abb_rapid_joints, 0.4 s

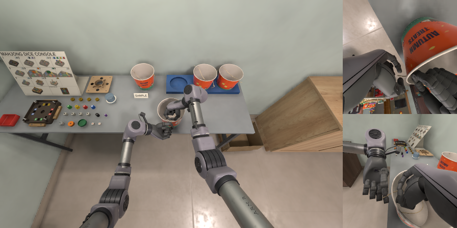R joints 42 -14 57 37 -99 -42, 546 7 916, -45 20 -87, 38 92 2, 0, tips 15 41 109, 21 50 110, 5 45 63, -12 43 56, -28 40 51. L joints 14 -1 71 -120 82 -78, 508 -13 912, 24 -97 11, 16 15 98, 5, tips 16 -32 108, 22 -60 110, 5 -44 74, -11 -40 66, -27 -37 60. Torso joints 502. Base. Head 0 62. Camera 224 0 1596, 47 0 -88, 0 -100 0
T_ROB_R: MoveAbsJ [42.3,-14.0,57.1,37.2,-98.8,-41.9], vmax, fine, tool0;
T_ROB_R: g_MoveTo 0.0;
T_ROB_R: Set_thumb [15.0,40.9,108.8];
T_ROB_R: Set_index [21.1,49.6,109.7];
T_ROB_R: Set_middle [5.0,44.7,62.7];
T_ROB_R: Set_ring [-11.8,42.7,55.7];
T_ROB_R: Set_little [-27.7,39.9,51.2];
T_ROB_L: MoveAbsJ [14.3,-0.6,71.0,-120.5,81.9,-78.3], vmax, fine, tool0;
T_ROB_L: g_MoveTo 4.8;
T_ROB_L: Set_thumb [15.6,-32.1,108.1];
T_ROB_L: Set_index [22.1,-60.4,109.7];
T_ROB_L: Set_middle [5.0,-43.5,74.4];
T_ROB_L: Set_ring [-11.3,-39.6,65.7];
T_ROB_L: Set_little [-26.9,-37.1,59.7];
Set_torso [502.0];
Set_base [0.0,0.0,0.0];
Set_head [0.1,62.1];

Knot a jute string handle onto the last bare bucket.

T_ROB_R: Set_thumb [16.5,48.6,104.8];
T_ROB_R: Set_index [20.1,42.4,104.8];
T_ROB_R: Set_middle [5.0,44.7,62.6];
T_ROB_R: Set_ring [-11.6,42.4,55.9];
T_ROB_R: Set_little [-27.5,40.0,51.1];
T_ROB_L: MoveAbsJ [14.4,-1.0,70.9,-121.0,81.8,-78.1], vmax, fine, tool0;
T_ROB_L: Set_thumb [15.6,-33.2,108.2];
T_ROB_L: Set_index [22.1,-58.9,109.7];
T_ROB_L: Set_middle [5.0,-43.5,74.5];
T_ROB_L: Set_ring [-11.3,-39.3,65.9];
T_ROB_L: Set_little [-27.1,-37.0,59.7];
